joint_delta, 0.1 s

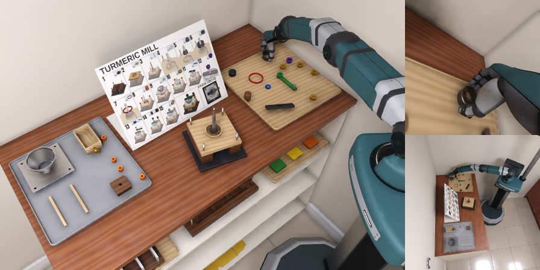R joints 79 90 31 22 0, 225 -758 27, 0 0 -100, 19 -98 0, 52, tips 15 14 125, 21 85 125, 4 77 125. Torso joints 861. Base. Camera 516 455 1029, -1 -62 -78, -100 3 -1

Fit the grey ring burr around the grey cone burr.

R500502496503500494t500503500i500499500m500495500 B500500500
